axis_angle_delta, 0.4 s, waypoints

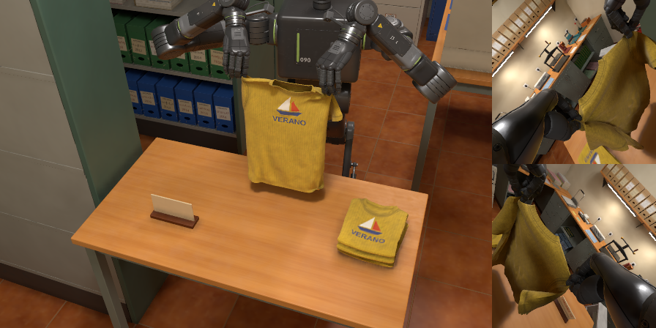R 378 -193 462, 12 -5 -99, 94 32 10, 0, tips 13 46 122, 22 50 126, 3 45 124, -13 46 122, -28 49 109. L 423 64 462, 13 1 -99, -80 59 -10, 0, tips 14 -40 124, 22 -51 126, 4 -51 127, -13 -47 122, -28 -49 110. Base. Camera 1717 157 1260, -75 -20 -64, -22 98 -5

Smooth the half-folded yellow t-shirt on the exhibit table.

right position: -6.1 -0.3 0.0; rotation: 0.14 0.95 0.29 8.6; gripper: 0.0; thumb: 0.9 3.4 -2.4; index: -0.5 -2.7 -1.5; middle: 0.2 -0.9 -0.5; little: 0.0 0.0 0.0
left position: -6.1 -0.3 0.0; rotation: 0.16 0.94 -0.29 9.2; thumb: 0.7 -4.2 -2.6; index: -0.5 2.8 -1.5; middle: 0.2 1.7 -0.9; ring: 0.0 -0.1 0.0
